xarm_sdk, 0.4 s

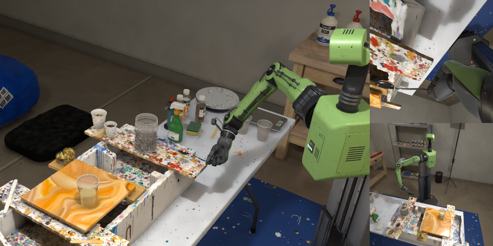R 318 -434 254, 76 65 -2, -13 13 -98, 0, tips 14 41 124, 17 51 125, 6 45 63, -10 43 56. Camera 940 1185 1473, -26 -82 -52, -96 25 8
arm.set_servo_cartesian([317.9, -434.2, 254.0, -91.1, 10.4, -49.9])
arm.set_gripper_position(0)
arm.move_thumb(14.3, 40.8, 123.6)
arm.move_index(16.9, 51.1, 125.2)
arm.move_middle(6.0, 45.0, 63.1)
arm.move_ring(-10.2, 42.5, 56.2)

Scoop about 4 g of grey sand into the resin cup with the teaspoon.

arm.set_servo_cartesian([355.1, -500.1, 277.2, -91.3, 9.5, -56.5])
arm.set_gripper_position(3)
arm.move_thumb(19.7, 73.0, 106.3)
arm.move_index(23.5, 19.2, 105.6)
arm.move_middle(6.0, 45.0, 63.0)
arm.move_ring(-10.2, 42.6, 56.1)
